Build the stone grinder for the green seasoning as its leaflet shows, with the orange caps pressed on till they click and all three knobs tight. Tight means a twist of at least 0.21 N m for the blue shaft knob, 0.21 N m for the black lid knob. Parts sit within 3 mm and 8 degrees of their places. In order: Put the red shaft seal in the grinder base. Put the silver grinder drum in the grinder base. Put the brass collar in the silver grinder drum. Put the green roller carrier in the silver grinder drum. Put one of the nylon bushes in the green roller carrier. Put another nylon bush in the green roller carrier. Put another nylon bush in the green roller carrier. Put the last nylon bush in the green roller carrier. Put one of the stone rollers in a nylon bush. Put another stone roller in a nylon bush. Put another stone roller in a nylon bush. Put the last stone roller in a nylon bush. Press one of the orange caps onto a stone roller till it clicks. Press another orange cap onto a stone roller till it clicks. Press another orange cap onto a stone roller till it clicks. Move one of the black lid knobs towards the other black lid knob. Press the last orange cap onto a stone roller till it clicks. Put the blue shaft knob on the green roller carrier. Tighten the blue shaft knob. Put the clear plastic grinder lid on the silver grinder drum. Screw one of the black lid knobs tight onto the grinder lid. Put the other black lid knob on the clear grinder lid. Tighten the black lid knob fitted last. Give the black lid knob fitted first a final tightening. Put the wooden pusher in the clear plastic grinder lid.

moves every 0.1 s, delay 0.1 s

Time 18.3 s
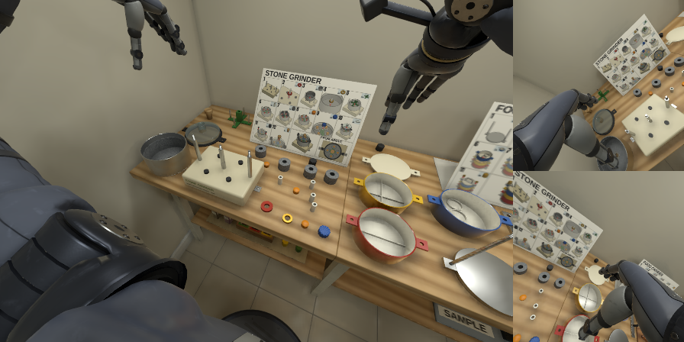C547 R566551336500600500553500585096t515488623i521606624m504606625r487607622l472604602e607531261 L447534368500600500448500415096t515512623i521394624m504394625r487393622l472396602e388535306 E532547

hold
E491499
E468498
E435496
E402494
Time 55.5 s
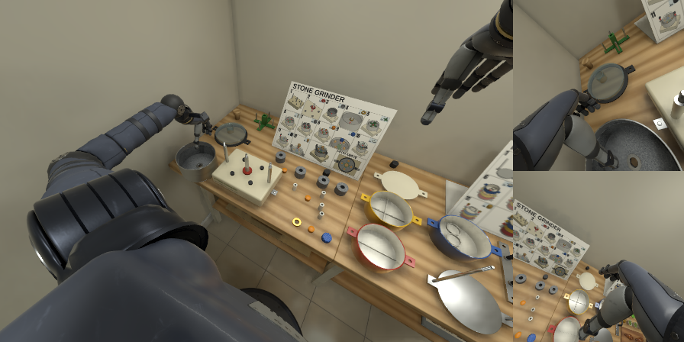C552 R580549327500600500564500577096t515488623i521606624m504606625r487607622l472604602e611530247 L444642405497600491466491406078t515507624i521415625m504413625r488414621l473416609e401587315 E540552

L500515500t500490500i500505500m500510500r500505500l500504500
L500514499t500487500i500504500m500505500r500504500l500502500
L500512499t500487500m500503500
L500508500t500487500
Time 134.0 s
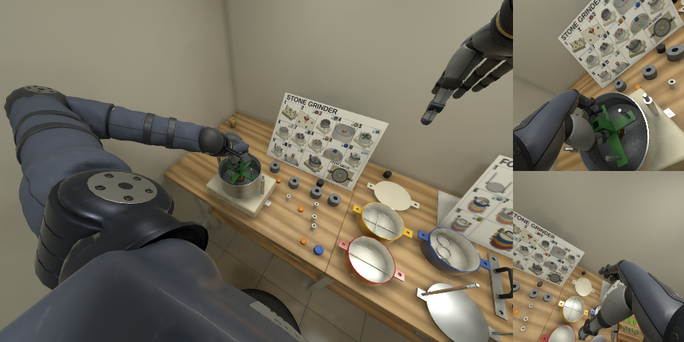C552 R580549327500600500564500577096t515488623i521606624m504606625r487607622l472604602e611530247 L485636364497600502449500414018t515471624i523438625m507438625r490457556l478458551e401555327 E540552

L500505499
L499505499
L499505500
L500506500
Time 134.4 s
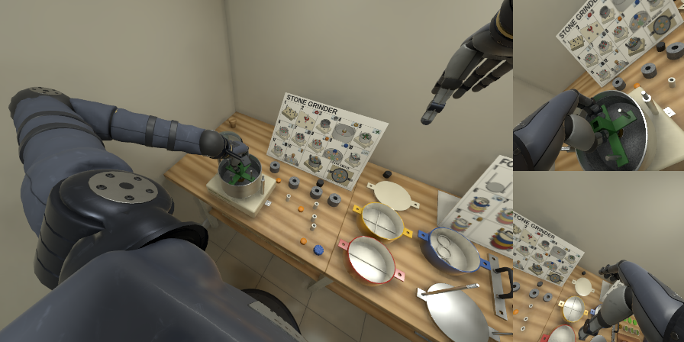C552 R580549327500600500564500577096t515488623i521606624m504606625r487607622l472604602e610530247 L485638364497600502449500414018t515471624i523438625m507438625r490457556l478458551e402556327 E540552

L500506499
L500505499
L500505500
L500505500
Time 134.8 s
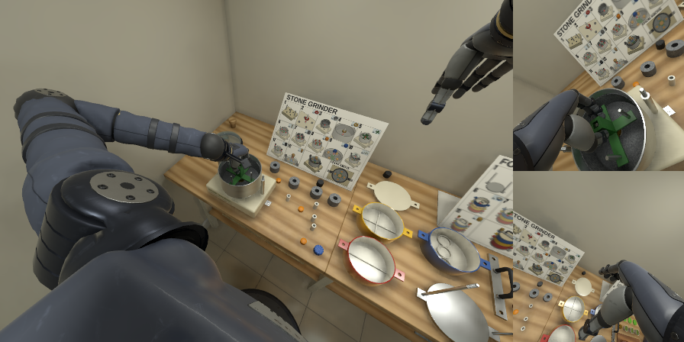C552 R580549327500600500564500577096t515488623i521606624m504606625r487607622l472604602e611530247 L485641364497600502448500414018t515471624i523438625m507438625r490457556l478458551e402557328 E540552

L500504499
L500504499
L500505500
L500506500
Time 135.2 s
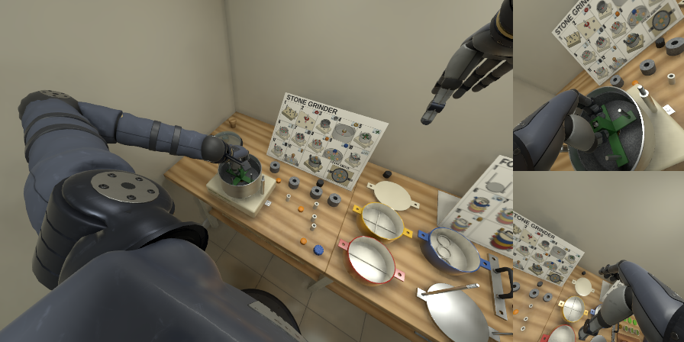C552 R580549327500600500564500577096t515488623i521606624m504606625r487607622l472604602e610530247 L485643364497600502448500414018t515471624i523438625m507438625r490457556l478458551e403558328 E540552

L500506499
L500505499
L500499500
hold
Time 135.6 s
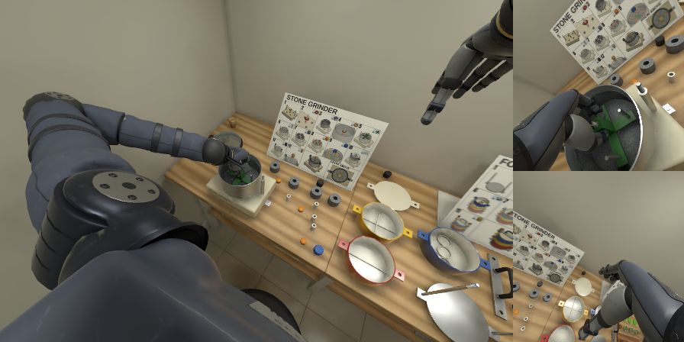C552 R580549327500600500564500577096t515488623i521606624m504606625r487607622l472604602e611530248 L485645364498600502449501414018t515471624i523438625m507438625r490457556l478458551e403559329 E540552

L500500500
hold
hold
hold
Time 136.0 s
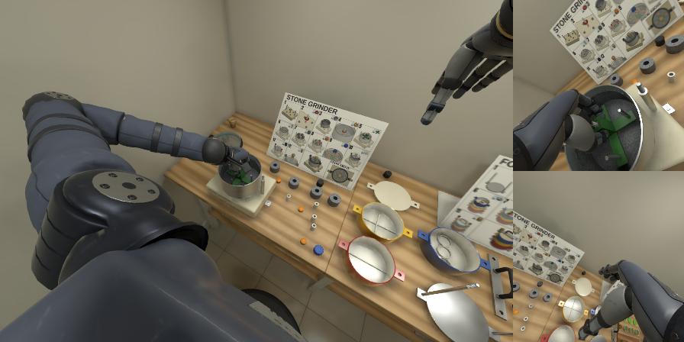C552 R580549327500600500564500577096t515488623i521606624m504606625r487607622l472604602e610530247 L485645364497600502449500414019t515472624i524437625m507437625r490457556l478458551e403559329 E540552

Lt502482494i499509497m499509496
Lt501493498i500503499m500504499
Lt500501500i500499500m500499500
Lt500502500i500498500m500498500
Lt500503500i500497500m500497500
Lt500503500i500496500m500496500
Lt500506500i500493500m500493500r500501502l500501501
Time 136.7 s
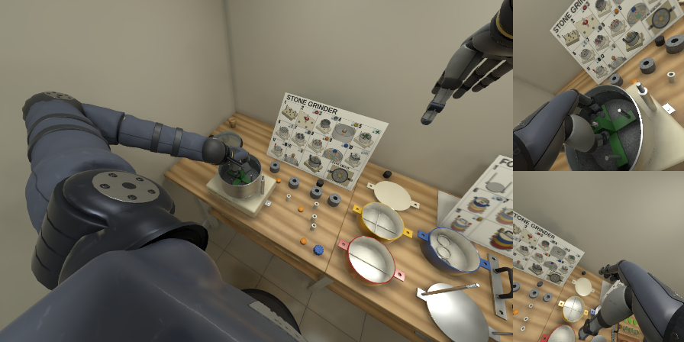C552 R580549327500600500564500577096t515488623i521606624m504606625r487607622l472604602e611530247 L485645364497600502449500414025t515474624i524435625m507434625r490457556l478458551e403559329 E540552

Lt500504500i500494500r500502506l501502505
Lr500502504l501501504
Lr500502506l501501506
Lr500501505
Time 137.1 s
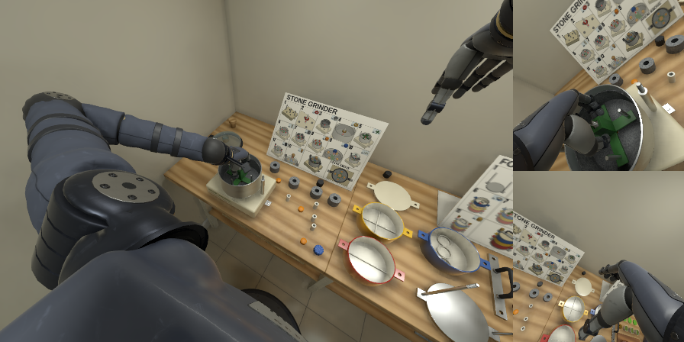C552 R580549327500600500564500577096t515488623i521606624m504606625r487607622l472604602e611530247 L485645364497600502449500414035t515479624i524428625m507428625r490459560l479460555e403559329 E540552

Ll500501504
Lr500500502l500500502
Lr500500501
Lr500500501
hold
L500497500
L500494499
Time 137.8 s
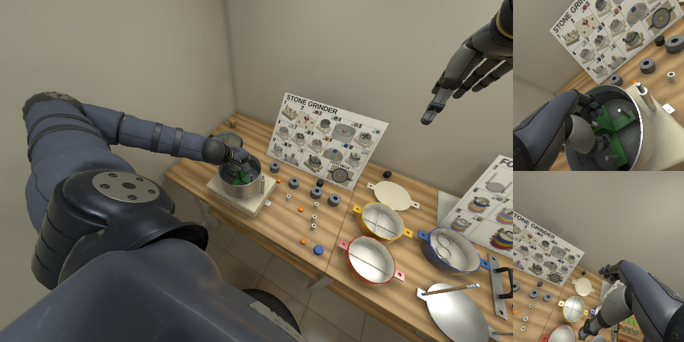C552 R580549327500600500564500577096t515488623i521606624m504606625r487607622l472604602e611530247 L485645364497600502449500414036t515479624i524428625m507428625r490460566l479461559e403559329 E540552

L500489499
L500484500
L501480502
L502478504500501500500
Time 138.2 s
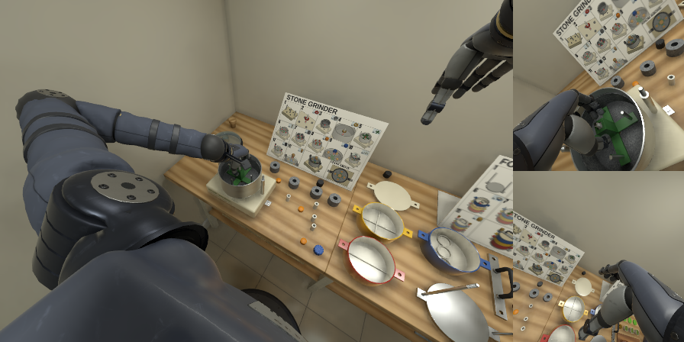C552 R580549327500600500564500577096t515488623i521606624m504606625r487607622l472604602e611530247 L485640364497600502448501414036t515479624i524428625m507428625r490460566l479461559e402557328 E540552

L504479507499502499500
L505481509499503499500
L506483511499503499500
L506485511499503499500
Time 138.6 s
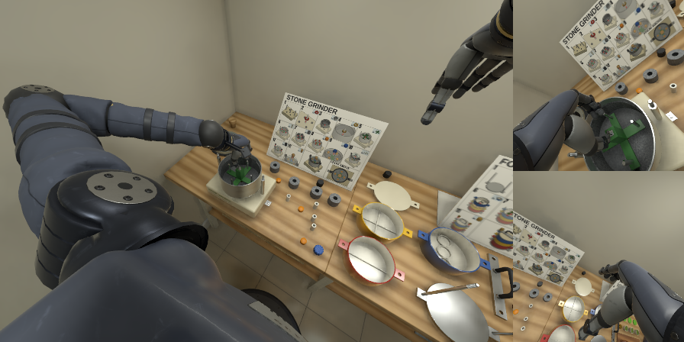C552 R580549327500600500564500577096t515488623i521606624m504606625r487607622l472604602e611530247 L487631366498600501446500416036t515479624i524428625m507428625r490460566l479461559e401555327 E540552

L505489508499502499500
L503493505499501499500
L502496503500501499500
hold
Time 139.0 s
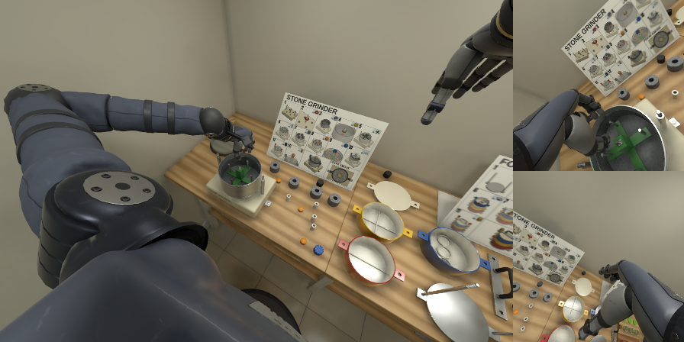C552 R580549327500600500564500577096t515488623i521606624m504606625r487607622l472604602e610530247 L489627370500600500444500417036t515479624i524428625m507428625r490460566l479461559e401555327 E540552

hold
hold
hold
L504500497t500499500i500501500m499501500
L510501495500499500500t501491499i499505499m499505499r500500499l500500499
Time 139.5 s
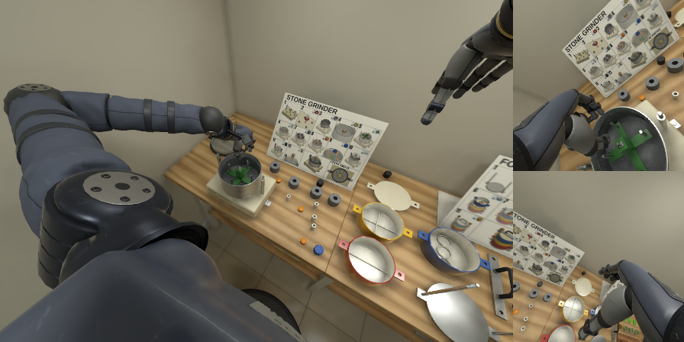C552 R580549327500600500564500577096t515488623i521606624m504606625r487607622l472604602e611530247 L489626370500600500443500418036t515479624i524428625m507428625r490460566l479461559e401555327 E540552

L519501492500498500500t500497500i500502500m500502500r500501500l501500500
L526501489500498500500t501490498i500505499m500505498r500500498l500500499
L532501487500497501500t500503501i500499501m500498501r500500501l500500501
L536501486500497501500m500498501
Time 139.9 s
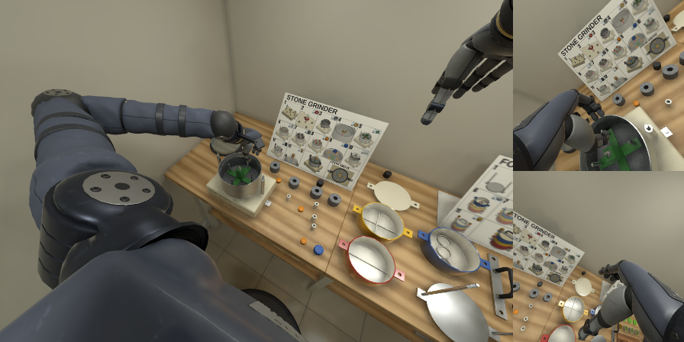C552 R580549327500600500564500577096t515488623i521606624m504606625r487607622l472604602e611530247 L498627366500600500445500416023t516471623i524432625m506433624r490460565l479461559e406559331 E540552

L538501485500497500500m500497501r500500501
L538502485500497500500i500499500
L538502485500497500500e538521517
L537502484500497500500
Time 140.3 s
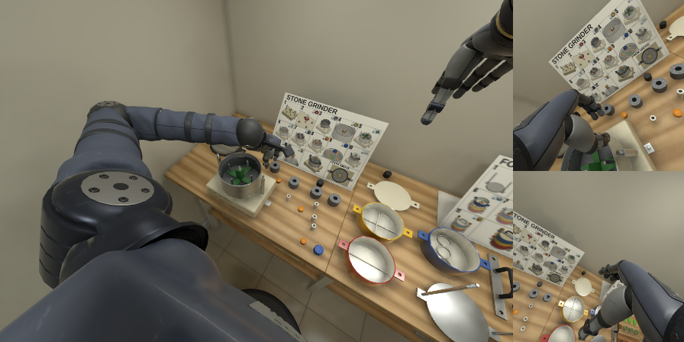C552 R580549327500600500564500577096t515488623i521606624m504606625r487607622l472604602e611530247 L514628360500600500450499414031t515476625i523430626m506430625r490460566l479461560e419570339 E540552

L536503484500497500500
L534507485500497500500
L526514488
L517523490500499500500
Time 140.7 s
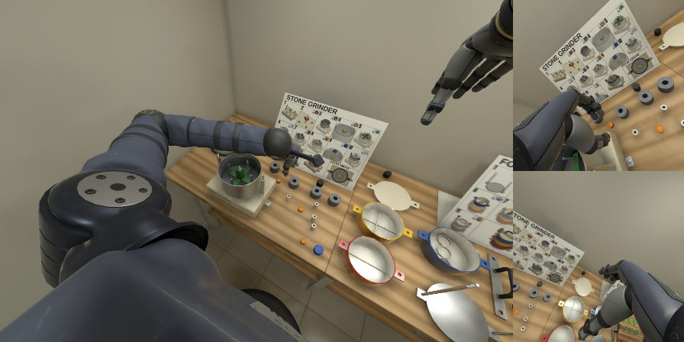C552 R580549327500600500564500577096t515488623i521606624m504606625r487607622l472604602e610530247 L530630354500600500453500412032t515476625i523430626m506429625r490460566l479461560e436579345 E540552

L508532493
L503537495e506514496
L501539496e504514495
L501539496e504515493
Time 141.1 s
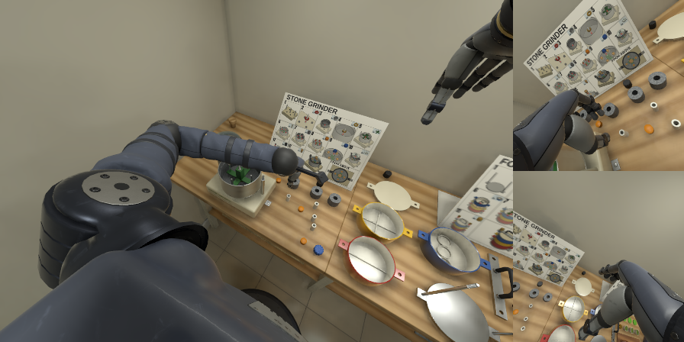C552 R580549327500600500564500577096t515488623i521606624m504606625r487607622l472604602e611529247 L533646351500600499454499411032t515476625i523430626m506429625r490460566l479461560e443588343 E540552

L501536497
L501531499
L500523500
L500514500
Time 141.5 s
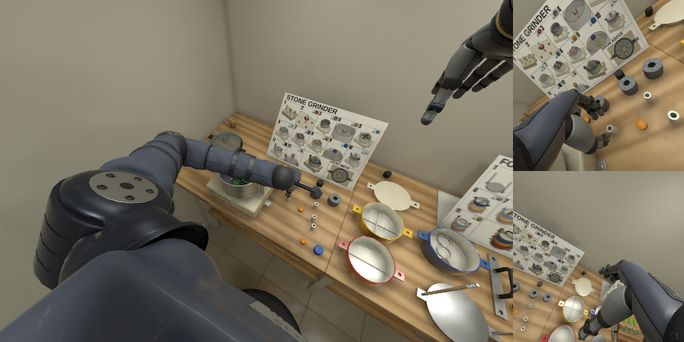C552 R580549327500600500564500577096t515488623i521606624m504606625r487607622l472604602e610530247 L533659350500600499454499411032t515476625i523430626m506429625r490460566l479461560e444593341 E540552

L500506500
hold
hold
L500501500
L499503500
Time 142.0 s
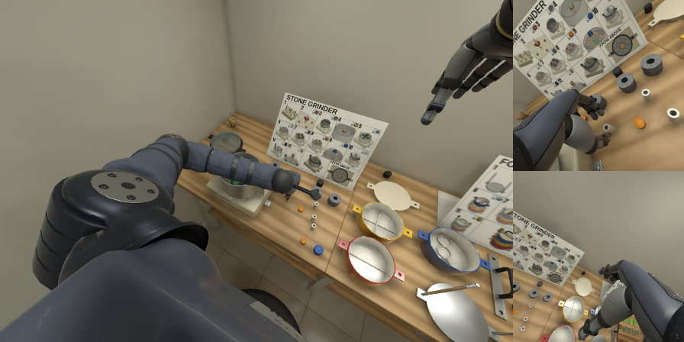C552 R580549327500600500564500577096t515488623i521606624m504606625r487607622l472604602e610530247 L534662350500600499454499411032t515476625i523430626m506429625r490460566l479461560e444594340 E540552

L499506500
L500508500
L500509500
L499510500
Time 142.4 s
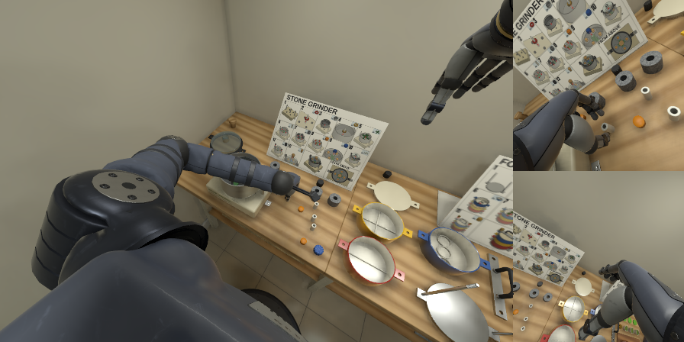C552 R580549327500600500564500577096t515488623i521606624m504606625r487607622l472604602e611530247 L533665350500600499454499411032t515476625i523430626m506429625r490460566l479461560e444595339 E540552

L500509500
L500508499
L500506499
L500504500
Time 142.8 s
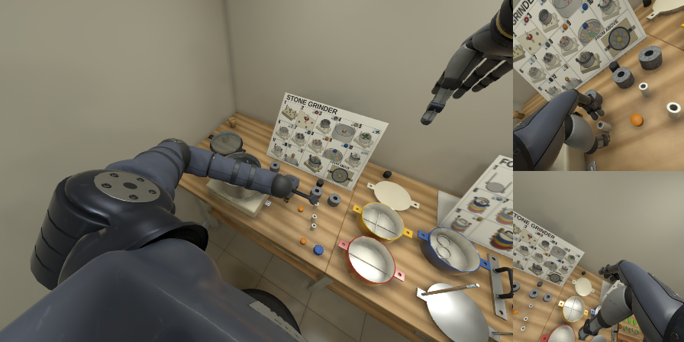C552 R580549327500600500564500577096t515488623i521606624m504606625r487607622l472604602e611530247 L533668350500600499454499411032t515476625i523430626m506429625r490460566l479461560e445597338 E540552

hold
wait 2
Lt500494500i500506500m500505500
hold
Lt500494500i500506500m500505500
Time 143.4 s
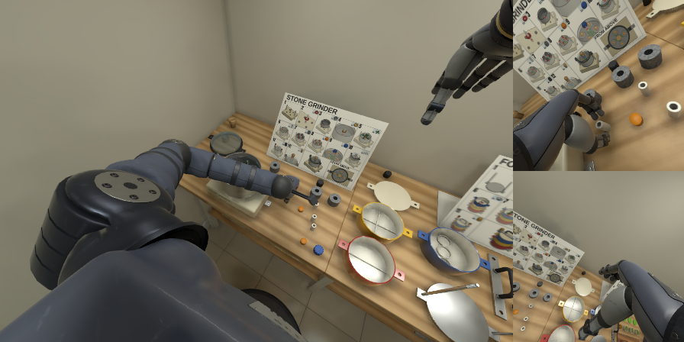C552 R580549327500600500564500577096t515488623i521606624m504606625r487607622l472604602e611530247 L533669350500600499454499411029t515475625i523431626m506431625r490460566l479461560e445597338 E540552

Lt500495500i500506500m500505500
Lt500495500i500506500m500505500
Lt499495500i500507500m500505500
Lt499495500i500507500m500506500
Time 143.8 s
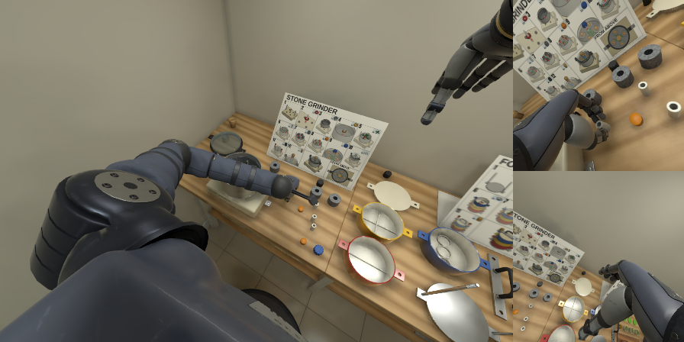C552 R580549327500600500564500577096t515488623i521606624m504606625r487607622l472604602e611530247 L533669350500600499454499411014t516468625i523439626m506438626r490460566l479461560e445597338 E540552

Lt500495500i500507500m500506500
Lt500497499i500503499m500502499
Lt501492497i499503498m500503498r500500499l500500499
Lt501488496i499503498m500505497r500500497l500500497
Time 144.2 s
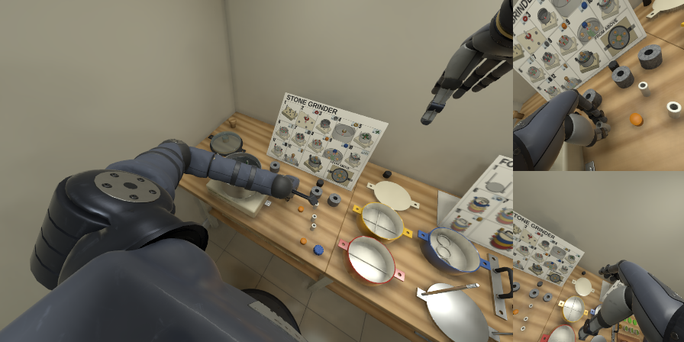C552 R580549327500600500564500577096t515488623i521606624m504606625r487607622l472604602e611530247 L533669350500600499454499411008t515466625i524446626m506441626r490460566l479461560e445597338 E540552

Lt501488496l501500497
Li499504499m500507497r500500497
L500498500r500500497l501499498
L500493500t500490497m499507497l500500498
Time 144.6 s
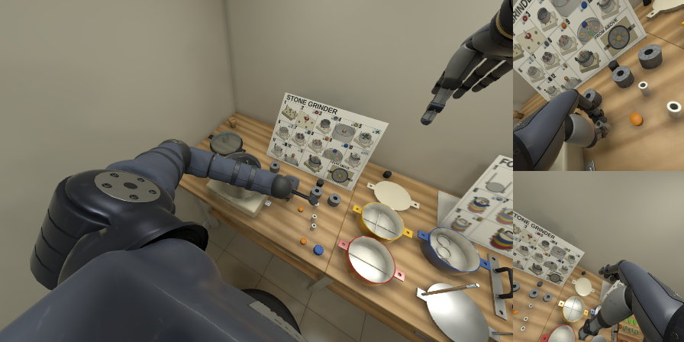C552 R580549327500600500564500577096t515488623i521606624m504606625r487607622l472604602e611530247 L533669350500600499454499411006t516464624i524446626m507440626r490460563l479461557e445597338 E540552

L500484500i499504498r500500497l500500498e499492505
L500476500r500500497l500500498e498488507
L499469500e496486507
L498463500r500499497l500499498e495485507
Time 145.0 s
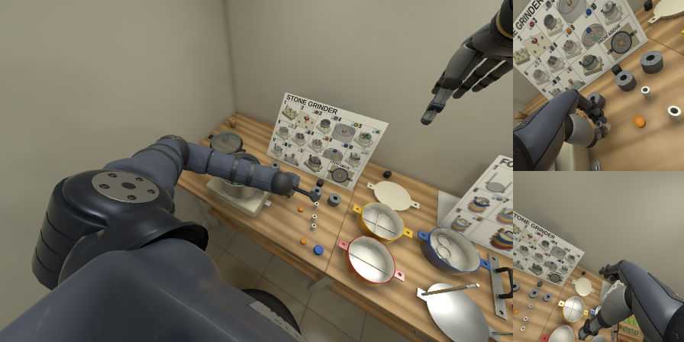C552 R580549327500600500564500577096t515488623i521606624m504606625r487607622l472604602e610530247 L533663350500600500454500411005t516464624i523446625m506440626r490460560l479460554e444594340 E540552

L497460501500499500500e495484507
L496459502
L495460502500499501500r500499499l500499499
L494460502
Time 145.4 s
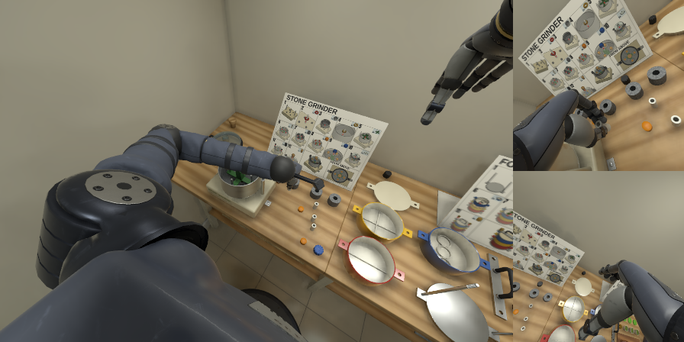C552 R580549327500600500564500577096t515488623i521606624m504606625r487607622l472604602e611530247 L532646351500600500455500411005t516464624i523446625m506440626r490459557l479459552e441588343 E540552

L494460502500499500500
L494460503t499490497r499499499
L489466503500498500500
L480475504
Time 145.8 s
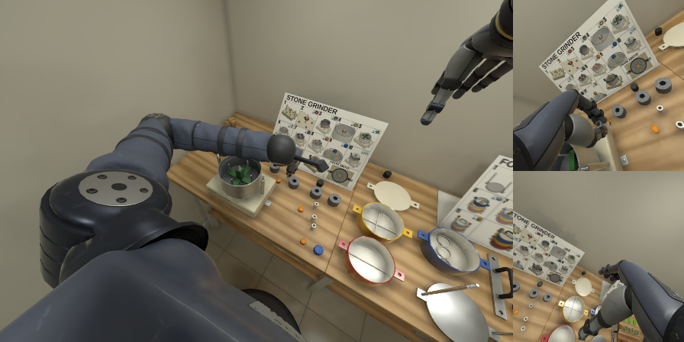C552 R580549327500600500564500577096t515488623i521606624m504606625r487607622l472604602e611530247 L529629352500600500456500410005t515464624i523446625m506440626r490458556l478458551e439581345 E540552

L472486504500498501500e473481497
L465494505500498500500
L461498505500497500500
L459500505i500502499m500508496r500499500l500500499
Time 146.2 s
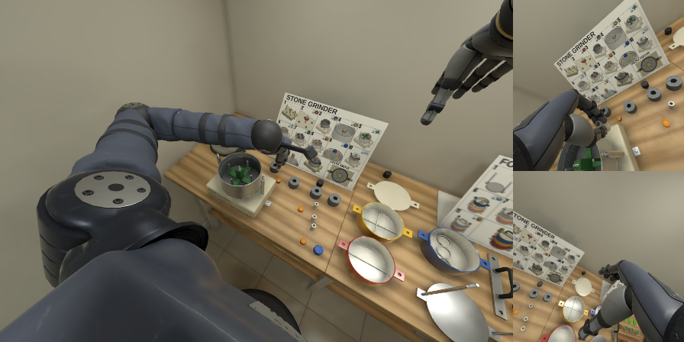C552 R580549327500600500564500577096t515488623i521606624m504606625r487607622l472604602e610530247 L518621354500600500459500409005t515464624i523447625m506440626r490458556l478458551e427573343 E540552

L460501505500498500500
L462503505500497500500
L470508504
L482516502
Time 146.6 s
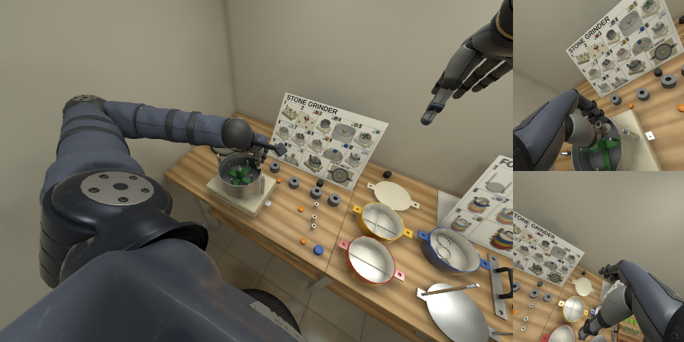C552 R580549327500600500564500577096t515488623i521606624m504606625r487607622l472604602e611530247 L501622356500600500463500407005t515464624i524447625m506440625r490457556l478458551e411564335 E540552

L492519501
L498517501
L500511501
hold
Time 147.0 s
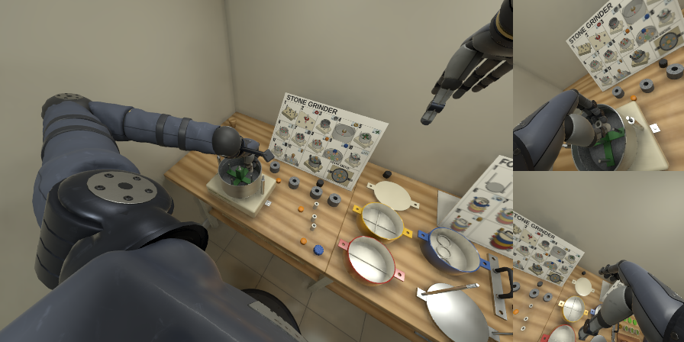C552 R580549327500600500564500577096t515488623i521606624m504606625r487607622l472604602e611530247 L496629356500600500463500407005t515464624i524447625m506440625r490457556l478458551e407562332 E540552

L500500499
hold
hold
L501501500
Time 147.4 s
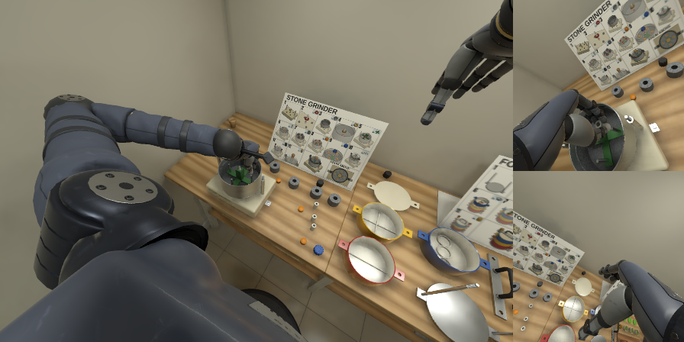C552 R580549327500600500564500577096t515488623i521606624m504606625r487607622l472604602e611530247 L496630356500600500463500407005t515464624i524447625m506440625r490457556l478458551e408563332 E540552

L501503500501500501500
L501505499501499502500
L501506499501499502500
L501506500501500502500
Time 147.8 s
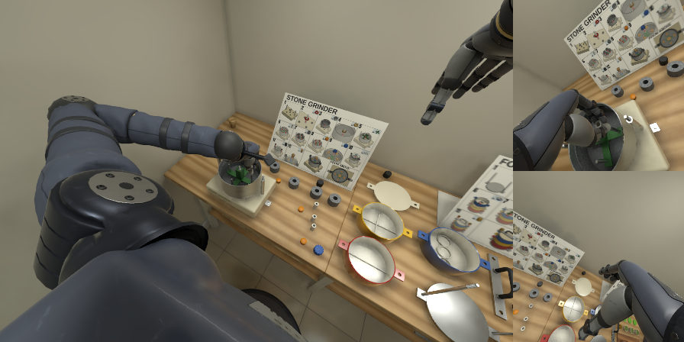C552 R580549327500600500564500577096t515488623i521606624m504606625r487607622l472604602e611530247 L496631356498600501463501407005t515464624i524447625m506440625r490457556l478458551e409564333 E540552

L501505500501500502500
L501505499501500501500
L501506499501500501500
L500506499
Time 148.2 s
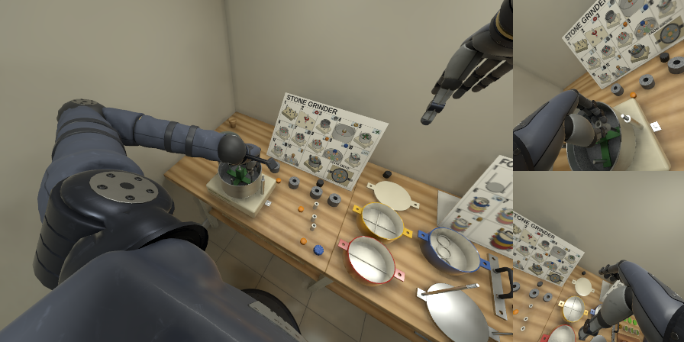C552 R580549327500600500564500577096t515488623i521606624m504606625r487607622l472604602e611530247 L496634356496600503464501407005t515464624i524447625m506440625r490457556l478458551e411567334 E540552

L500505500i500501500
L500505500
L500506500
L500506499
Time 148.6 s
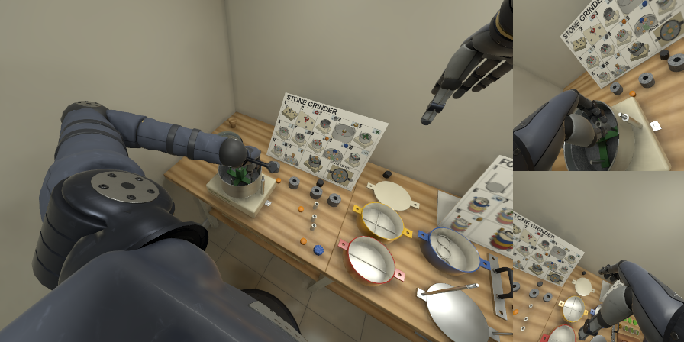C552 R580549327500600500564500577096t515488623i521606624m504606625r487607622l472604602e611530247 L496636356495600503464501407005t515464624i524446625m506440625r490457556l478458551e411568334 E540552

L500505499
L500505500
L500505500
L500505500
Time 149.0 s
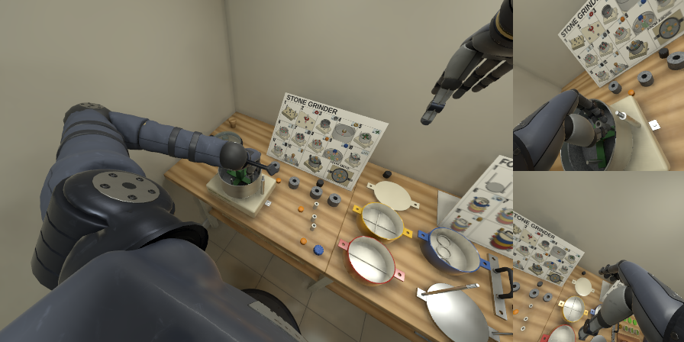C552 R580549327500600500564500577096t515488623i521606624m504606625r487607622l472604602e611530247 L496639356495600503464501407005t515463624i524446625m506440625r490457556l478458551e411569334 E540552

L500505500
L500505500
L500506500
L501506500
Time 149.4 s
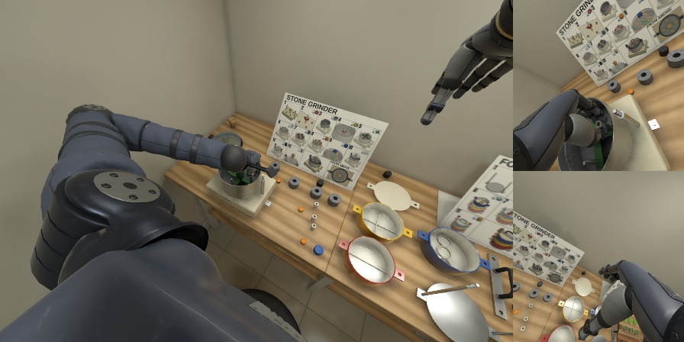C552 R580549327500600500564500577096t515488623i521606624m504606625r487607622l472604602e611530247 L496641356495600503464501407005t515463624i524446625m506440625r490457556l478458551e412570334 E540552

L501505499
L500505499
L500506500
L500506500
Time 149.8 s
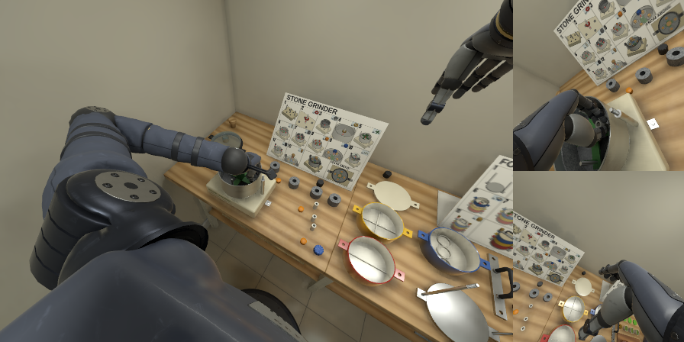C552 R580549327500600500564500577096t515488623i521606624m504606625r487607622l472604602e611530247 L496644356495600503464501407005t515463624i524446625m506440625r490457556l478458551e412571334 E540552

L500505500
L500504500
hold
hold
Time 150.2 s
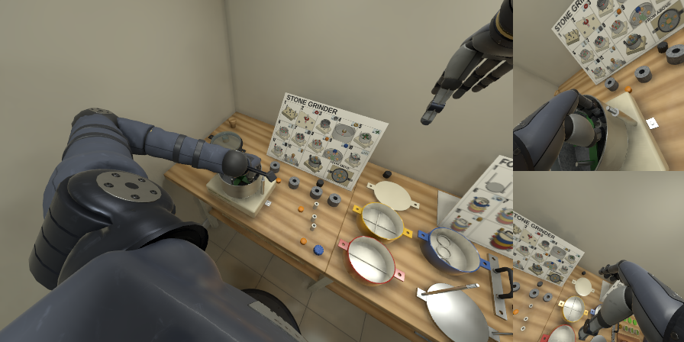C552 R580549327500600500564500577096t515488623i521606624m504606625r487607622l472604602e611530247 L496646356495600503464501407005t515463624i524446625m506440625r490457556l478458551e413572334 E540552

hold
Lt500495499m500504498
Lt501500500i500501500m500501500
Lt500501500i500498500m500499500
Lt500503500i500497500m500497500
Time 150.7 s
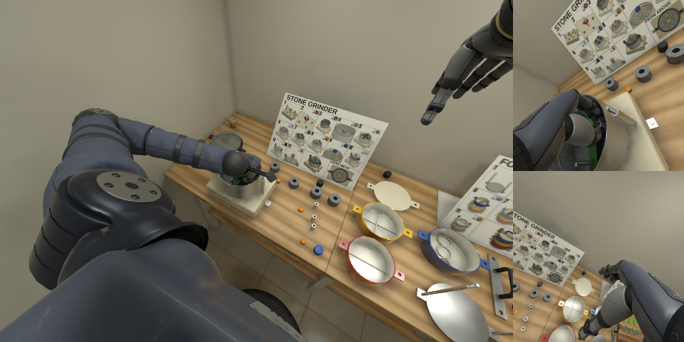C552 R580549327500600500564500577096t515488623i521606624m504606625r487607622l472604602e611530247 L496646356495600503464501407007t516465625i524446625m506440626r490457556l478458551e413572334 E540552

Lt500503500i500495500m500496500
Lt500507499i500489500m500492499r500501502l500501501
Lt500507500i500490501m500495500r500500504l501502505
Li500493500m500498500r500501504l501501504
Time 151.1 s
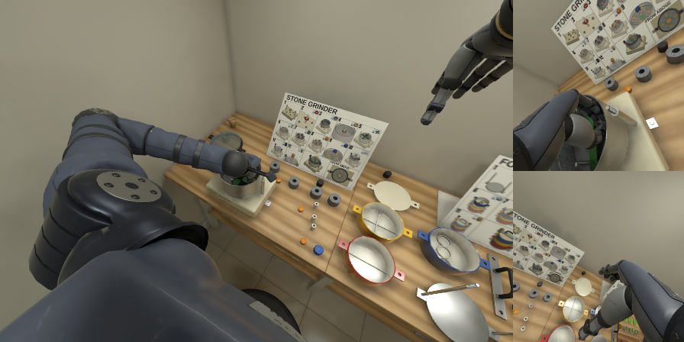C552 R580549327500600500564500577096t515488623i521606624m504606625r487607622l472604602e611530247 L496646356495600503464501407016t515468624i524440625m506435626r490457556l478459551e413572335 E540552

L500500499t500505500i500497500r500503504l501502504
Lr500502504l500501504
Lr500501505
Lt501504501r500499503l500499503
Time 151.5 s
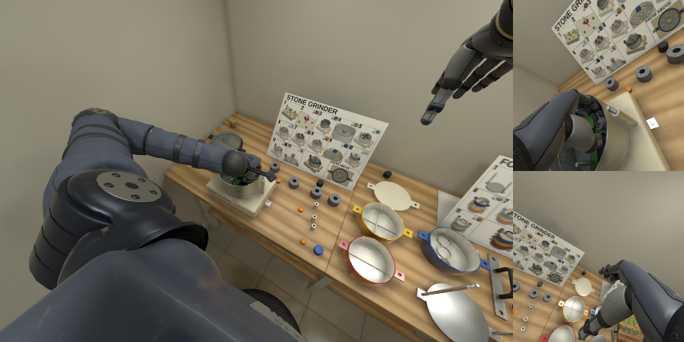C552 R580549327500600500564500577096t515488623i521606624m504606625r487607622l472604602e611530247 L496646356495600503464501407024t514472624i524433625m506433626r490460562l479461556e413572334 E540552

Lr500500502l501500502
Li499499500
hold
L500497498t502506500i500497500m500498500
L500493498500501500500t502507500
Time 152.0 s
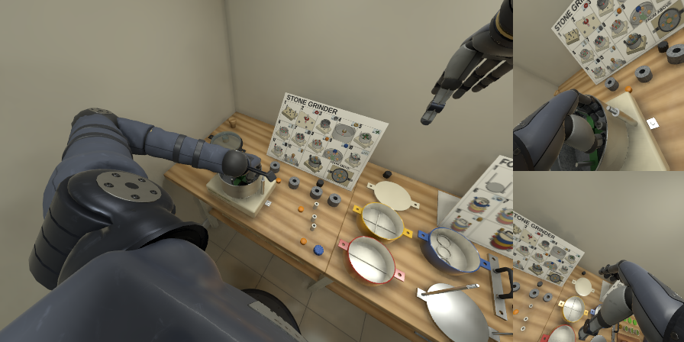C552 R580549327500600500564500577096t515488623i521606624m504606625r487607622l472604602e611530247 L496645356495600503464501407027t514474624i523432625m506432626r490460566l479461560e413571334 E540552

L500485499500501499500m500498500
L500477498499501498500
L502470498498502498500t501501500
L504468499498503497500t499497500
